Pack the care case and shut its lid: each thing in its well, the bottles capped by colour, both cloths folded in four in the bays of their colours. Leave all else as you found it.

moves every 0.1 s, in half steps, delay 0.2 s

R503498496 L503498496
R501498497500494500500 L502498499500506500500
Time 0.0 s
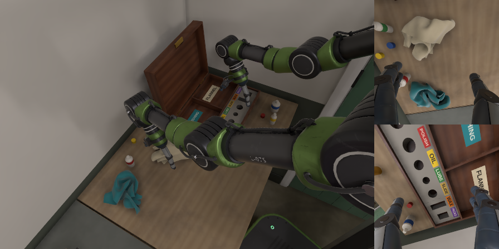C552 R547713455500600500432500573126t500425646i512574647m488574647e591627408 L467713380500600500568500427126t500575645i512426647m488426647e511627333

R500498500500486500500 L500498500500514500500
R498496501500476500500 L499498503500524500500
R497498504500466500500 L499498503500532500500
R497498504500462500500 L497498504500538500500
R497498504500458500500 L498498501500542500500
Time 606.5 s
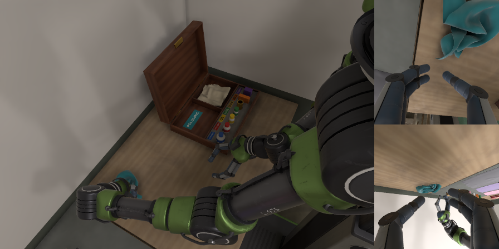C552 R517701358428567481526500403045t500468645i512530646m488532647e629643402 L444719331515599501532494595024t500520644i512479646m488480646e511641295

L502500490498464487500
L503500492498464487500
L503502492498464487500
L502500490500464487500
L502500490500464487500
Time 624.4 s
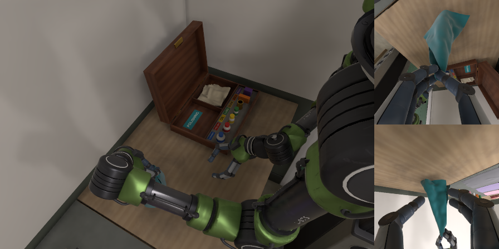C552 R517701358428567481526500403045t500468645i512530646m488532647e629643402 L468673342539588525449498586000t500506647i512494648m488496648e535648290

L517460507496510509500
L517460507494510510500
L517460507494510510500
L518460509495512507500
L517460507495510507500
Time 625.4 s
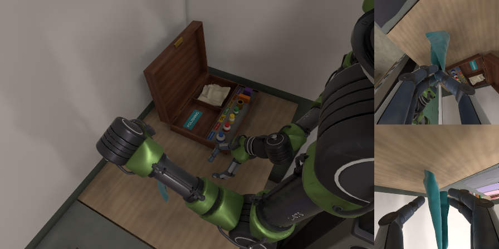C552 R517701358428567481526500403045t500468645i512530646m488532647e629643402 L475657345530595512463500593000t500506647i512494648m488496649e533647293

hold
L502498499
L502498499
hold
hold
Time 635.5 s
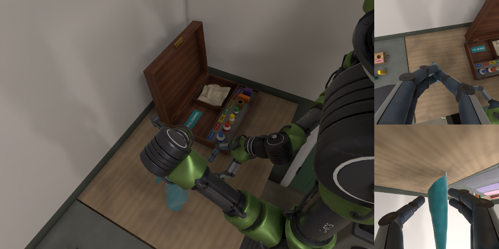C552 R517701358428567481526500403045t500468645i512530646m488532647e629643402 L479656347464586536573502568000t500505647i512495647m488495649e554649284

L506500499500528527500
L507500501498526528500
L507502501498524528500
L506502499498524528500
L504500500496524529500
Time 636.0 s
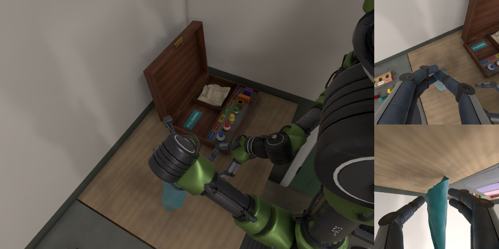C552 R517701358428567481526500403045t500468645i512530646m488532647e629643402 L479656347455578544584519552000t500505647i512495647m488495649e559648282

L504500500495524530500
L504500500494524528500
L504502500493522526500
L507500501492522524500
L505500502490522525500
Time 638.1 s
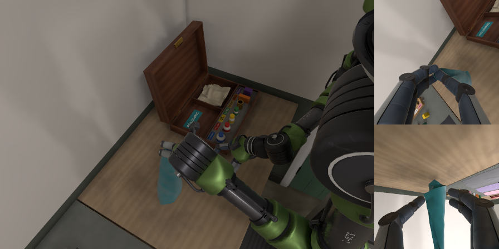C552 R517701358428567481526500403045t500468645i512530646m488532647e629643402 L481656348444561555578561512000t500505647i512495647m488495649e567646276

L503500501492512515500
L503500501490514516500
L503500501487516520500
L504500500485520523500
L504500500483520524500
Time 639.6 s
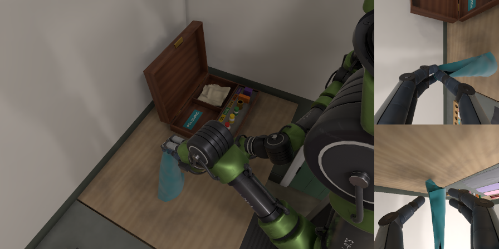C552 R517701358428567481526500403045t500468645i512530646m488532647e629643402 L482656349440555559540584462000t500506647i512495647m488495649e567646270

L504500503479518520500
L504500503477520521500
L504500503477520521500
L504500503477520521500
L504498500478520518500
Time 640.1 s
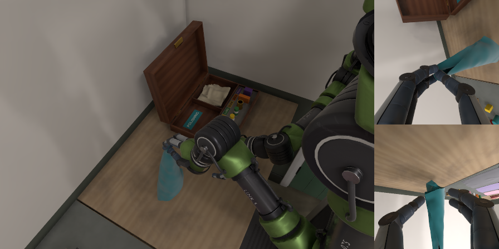C552 R517701358428567481526500403045t500468645i512530646m488532647e629643402 L482656350441555559520581444000t500506647i512495647m488495649e565645268

L504498500478520518500
L504498500475520517500
L504500503475520517500
L504498503474520515500
L504498503474520515500
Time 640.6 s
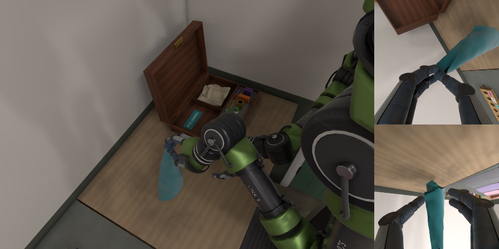C552 R518701358428567481526500403045t500468645i512530646m488532647e629643402 L483656350442557558499571429000t500506647i512495647m488495649e564645266

L503498501474520515500
L501498502473522513500
L501498502473522513500
L504498503472522512500
L504498503471522510500
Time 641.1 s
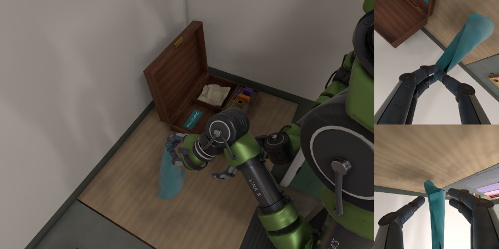C552 R517701358428567481526500403045t500468645i512530646m488532647e629643402 L483656350444562555480554418000t500506647i512495647m488495649e561646267

L504498503470524508500
L502498504470524506500
L502496504470526506500
L502496504469526504500
L502496504468526503500
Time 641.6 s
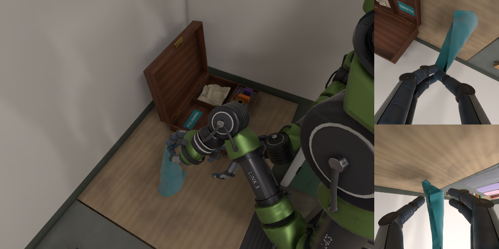C552 R517701358428567481526500403045t500468645i512530646m488532647e629643402 L484656351449569551463536414000t500505647i512495647m488495649e558647270

L502498504469526500500
L502498504470524497500
L502498504471524496500
L501498502476520496500
L501498502481518498500
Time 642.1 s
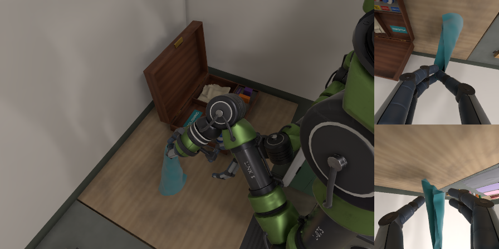C552 R517701358428567481526500403045t500468645i512530646m488532647e629643402 L484656352458581541445513418000t500505647i512495647m488495649e554648275

L502498499486512498500
L502498499490510498500
hold
hold
hold
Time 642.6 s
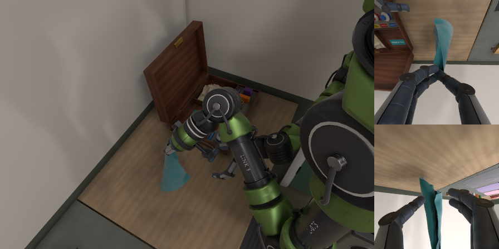C552 R517701358428567481526500403045t500468645i512530646m488532647e629643402 L484656352464586535436504423000t500505647i512495647m488495649e552649280

hold
hold
hold
hold
hold
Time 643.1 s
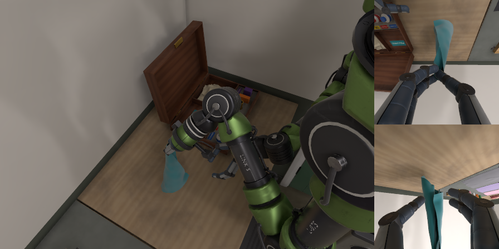C552 R517701358428567481526500403045t500468645i512530646m488532647e629643402 L484656352464587535436504424000t500505647i512495647m488495649e552649280

hold
hold
hold
hold
hold
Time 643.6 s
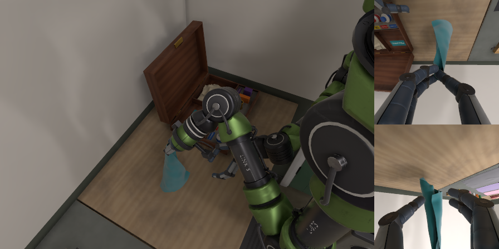C552 R517701358428567481526500403045t500468645i512530646m488532647e629643402 L484656352464586535436504424000t500505647i512495647m488495649e552649280

hold
hold
hold
hold
hold
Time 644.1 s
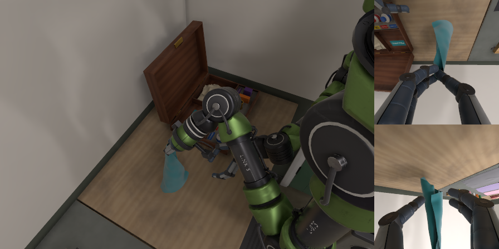C552 R517701358428567481526500403045t500468645i512530646m488532647e629643402 L484656352464586535436504424000t500505647i512495647m488495649e552649280

hold
hold
hold
hold
hold
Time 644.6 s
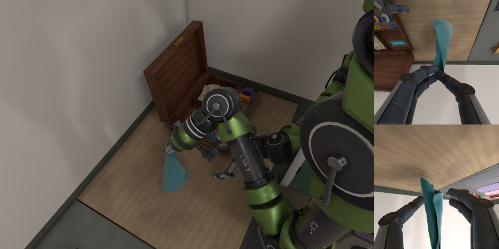C552 R517701358428567481526500403045t500468645i512530646m488532647e629643402 L484656352464586535436504424000t500505647i512495647m488495649e552649280

R496498500500496500500t500504500i500496500m500495499
R490496503499492503500t500503500i500498500m500496499
R484496504497486504500i500498500
R480494505498484505500t500502500i500499500m500498500
R476494505498482505500t500505499i500496500m500496500
R476494505498482505500t500501500i500500501m500499500
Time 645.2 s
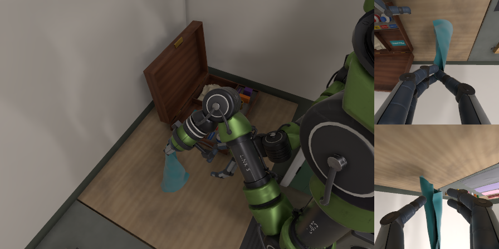C552 R516701358428566478529500404040t500471645i512528646m488528646e630643401 L484656352464587535436504424000t500505647i512495647m488495649e552649280

R476494505496480506500t500504500i500497500m500497500
R476494505496480506500t500499501i500500501m500501500
R476494505496482506500
R476494505498482505500i500501500m500501500
R476494505498482505500
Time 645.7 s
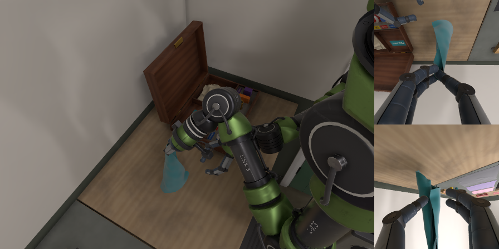C552 R510700359430563466543499410033t500475645i512526647m488525646e633643396 L484656352464587535436504424000t500505647i512495647m488495649e552649280

R474494506498482505500t500499500
R476494505496482506500
R480494505498484505500
R484494504498488505500
R488494504499492503500
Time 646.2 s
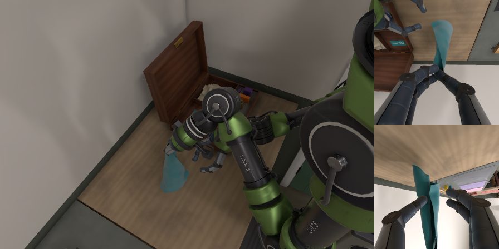C552 R505699360433559455555499417036t500473646i512526647m488526646e633644390 L484656352464587535436504424000t500505647i512495647m488495649e552649280

R494496501499496503500
R498498501
hold
hold
hold
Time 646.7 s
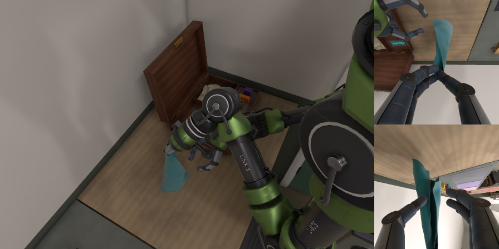C552 R502698361435557450560500420037t500473646i512526647m488526646e632644387 L484656352464587535436504424000t500505647i512495647m488495649e552649280

hold
hold
R497502495t500501500i500499500
R492506493t500505499i500497500m500497500
R487512487t500502500i500498500m500498500
R483514484500498500500t500503499i500497499
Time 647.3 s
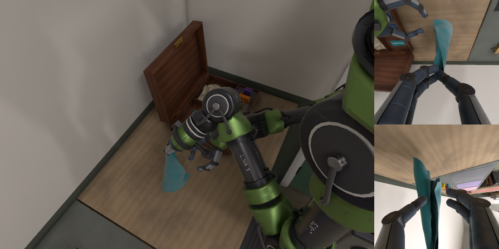C552 R502698361434557450560500420036t500473646i512526647m488526646e632644387 L484656352464586535436504424000t500505647i512495647m488495649e552649280

R480516483t500499500i500499500
R479516484
R480518483
R479518484
R480518483
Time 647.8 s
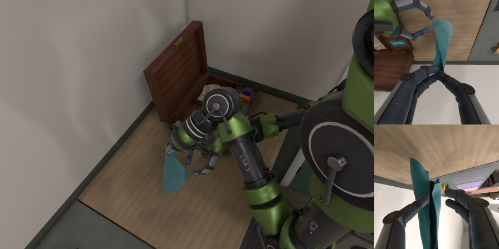C552 R498701358435557450561500421032t500475645i512524646m488524646e627646387 L484656352464587535436504424000t500505647i512495647m488495649e552649280

R479516484500498500500
R481514485
R485514487
R487510488
R491508491
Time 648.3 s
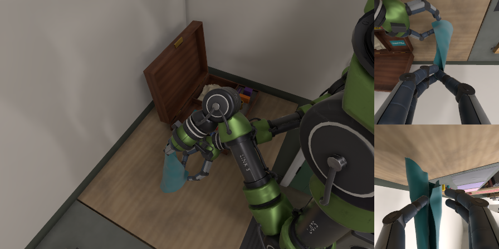C552 R493705355435557449562500421032t500475645i512524647m488524646e620647386 L484656352464587535436504424000t500505647i512495647m488495649e552649280

hold
hold
hold
hold
hold
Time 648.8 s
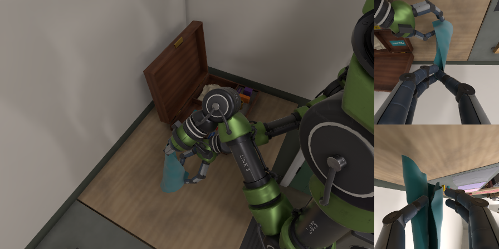C552 R491707353435557449562500421032t500475645i512524647m488524646e618648386 L484656352464587535436504424000t500505647i512495647m488495649e552649280

R503500501
hold
hold
hold
hold
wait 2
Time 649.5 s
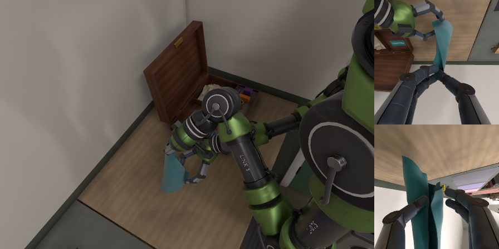C552 R491707353435557449562500421032t500475645i512524647m488524646e618648386 L484656352464587535436504424000t500505647i512495647m488495649e552649280

hold
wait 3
Rt500504500i500495500m500496500
hold
Rt500504500i500495500m500496500
Rt500504500i500495500m500496500
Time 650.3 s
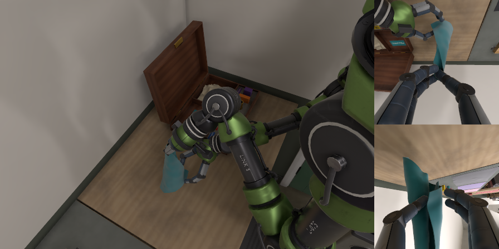C552 R491707353435557449562500421028t500477645i512522647m488523646e618648386 L484656352464587535436504424000t500505647i512495647m488495649e552649280

Rt500504500i500495500m500496500
Rt500504500i500495500m500496500
Rt500504500i500495500m500496500
Rt500504500i500495500m500496500
Rt500504500i500495500m500496500
